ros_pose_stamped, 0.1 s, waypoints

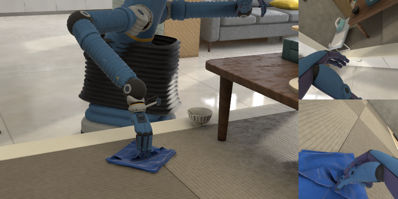R 487 -1087 29, -5 7 -100, 60 -80 -9, 16, tips 17 19 145, 15 64 143, 7 35 78, -9 31 71. L 703 -28 426, 0 0 -100, -100 0 0, 116, tips 15 27 139, 23 -111 142, 6 -111 142, -10 -112 137. Camera 993 -2520 749, -31 90 -32, 94 33 2
right_pose: {position: {x: 0.4871, y: -1.0867, z: 0.0285}, orientation: {x: -0.948, y: -0.314, z: 0.012, w: 0.042}}
right_gripper: {position: 0.0158}
right_thumb: {thumb_x: 0.0170, thumb_y: 0.0186, thumb_z: 0.1445}
right_index: {index_x: 0.0153, index_y: 0.0637, index_z: 0.1426}
right_middle: {middle_x: 0.0066, middle_y: 0.0350, middle_z: 0.0785}
right_ring: {ring_x: -0.0088, ring_y: 0.0313, ring_z: 0.0707}
left_pose: {position: {x: 0.7033, y: -0.0281, z: 0.4261}, orientation: {x: 0.707, y: -0.707, z: 0.000, w: 0.001}}
left_gripper: {position: 0.1162}
left_thumb: {thumb_x: 0.0152, thumb_y: 0.0268, thumb_z: 0.1388}
left_index: {index_x: 0.0230, index_y: -0.1109, index_z: 0.1422}
left_middle: {middle_x: 0.0060, middle_y: -0.1109, middle_z: 0.1421}
left_ring: {ring_x: -0.0105, ring_y: -0.1116, ring_z: 0.1374}

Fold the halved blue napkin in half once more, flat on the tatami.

right_pose: {position: {x: 0.4867, y: -1.0881, z: 0.0209}, orientation: {x: -0.948, y: -0.314, z: 0.012, w: 0.041}}
right_gripper: {position: 0.0152}
right_thumb: {thumb_x: 0.0153, thumb_y: 0.0184, thumb_z: 0.1440}
right_index: {index_x: 0.0153, index_y: 0.0636, index_z: 0.1426}
right_middle: {middle_x: 0.0061, middle_y: 0.0345, middle_z: 0.0791}
right_ring: {ring_x: -0.0088, ring_y: 0.0313, ring_z: 0.0709}
left_pose: {position: {x: 0.7030, y: -0.0274, z: 0.4264}, orientation: {x: 0.707, y: -0.707, z: -0.001, w: 0.000}}
